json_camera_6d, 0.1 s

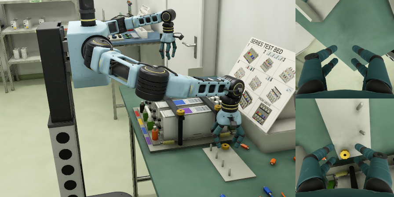R 294 162 1136, 3 92 38, -100 1 5, 47, tips 19 -32 131, 19 31 131, -19 31 131, -19 -31 131. L 114 -241 1722, 2 91 41, -50 36 -79, 33, tips 19 25 131, 19 -25 131, -19 -25 132, -19 25 131. Base. Camera 645, -3 -92 -39
{"right": {"position": [0.294, 0.162, 1.136], "rotation": [-0.046, 0.385, -0.922, -0.998, 0.011, 0.054], "gripper": 0.047, "thumb": [0.019, -0.032, 0.131], "index": [0.019, 0.031, 0.131], "middle": [-0.019, 0.031, 0.131], "ring": [-0.019, -0.031, 0.131]}, "left": {"position": [0.114, -0.241, 1.722], "rotation": [0.865, 0.191, -0.464, -0.501, 0.361, -0.786], "gripper": 0.033, "thumb": [0.019, 0.025, 0.131], "index": [0.019, -0.025, 0.131], "middle": [-0.019, -0.025, 0.132], "ring": [-0.019, 0.025, 0.131]}, "base": [0.000, 0.000, 0.000]}

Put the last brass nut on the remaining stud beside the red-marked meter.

{"right": {"position": [0.295, 0.185, 1.145], "rotation": [-0.047, 0.385, -0.922, -0.998, 0.012, 0.056], "gripper": 0.046, "thumb": [0.019, -0.032, 0.131], "index": [0.019, 0.031, 0.131], "middle": [-0.019, 0.031, 0.131], "ring": [-0.019, -0.031, 0.131]}, "left": {"position": [0.115, -0.241, 1.722], "rotation": [0.865, 0.191, -0.464, -0.501, 0.360, -0.787], "gripper": 0.034, "thumb": [0.019, 0.025, 0.131], "index": [0.019, -0.025, 0.131], "middle": [-0.019, -0.025, 0.132], "ring": [-0.019, 0.024, 0.131]}, "base": [0.000, 0.000, 0.000]}
